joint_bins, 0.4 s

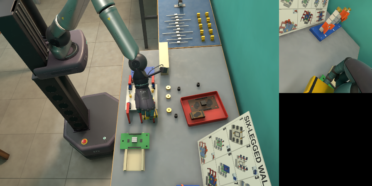R joints 14 45 -35 96 -25 22 73, 437 -425 118, -5 -7 -100, 5 -100 7, 17, tips 15 25 124, 15 69 125, 7 45 63, -10 43 55, -22 41 51. Torso joints 681. Base. Camera 426 -919 972, -2 58 -81, 98 -13 -12

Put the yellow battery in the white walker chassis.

59 124 96 162 130 153 181 5 128 128 128 128 128 128 128 128 128 128 128 128 128 128 128 128 128 128 128
